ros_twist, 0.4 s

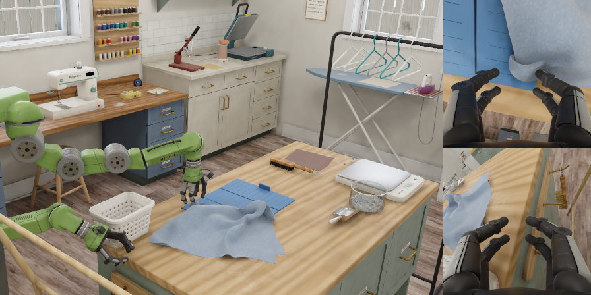R 535 265 939, 66 53 -53, 28 -83 -48, 28, tips 19 -22 146, 18 22 147, -18 22 147, -18 -22 147. L 423 731 943, 3 4 -100, 21 -98 -4, 60, tips 18 38 146, 18 -38 146, -18 -38 147, -18 38 146. Camera 1706 -711 1924, -58 73 -36, 77 64 5

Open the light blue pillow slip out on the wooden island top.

right_twist: {linear: {x: 0.000, y: 0.000, z: 0.000}, angular: {x: 0.00, y: 0.00, z: 0.00}}
right_gripper: {position: 0.028}
right_thumb: {thumb_x: 0.000, thumb_y: 0.000, thumb_z: 0.000}
right_index: {index_x: 0.000, index_y: 0.000, index_z: 0.000}
right_middle: {middle_x: 0.000, middle_y: 0.000, middle_z: 0.000}
right_ring: {ring_x: 0.000, ring_y: 0.000, ring_z: 0.000}
left_twist: {linear: {x: 0.001, y: 0.003, z: -0.033}, angular: {x: 0.00, y: 0.00, z: 0.00}}
left_gripper: {position: 0.060}
left_thumb: {thumb_x: 0.000, thumb_y: 0.000, thumb_z: 0.000}
left_index: {index_x: 0.000, index_y: 0.000, index_z: 0.000}
left_middle: {middle_x: 0.000, middle_y: 0.000, middle_z: 0.000}
left_ring: {ring_x: 0.000, ring_y: 0.000, ring_z: 0.000}
